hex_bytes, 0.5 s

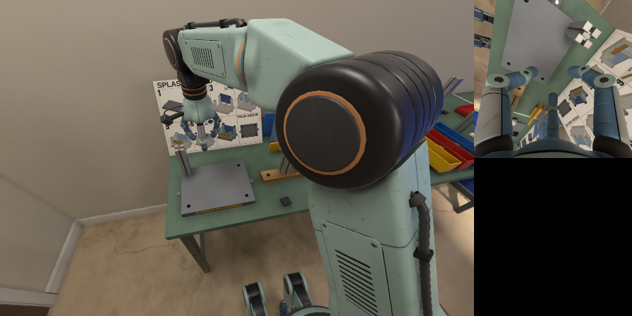R -105 373 416, 0 100 1, -19 -1 98, 55, tips 0 -35 146, 31 18 147, -31 18 146. Base. Head -12 48. Camera 574, 0 74 67, 100 0 0

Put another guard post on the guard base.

4047557E68008008009CF800800800800800800800800800800800800800800
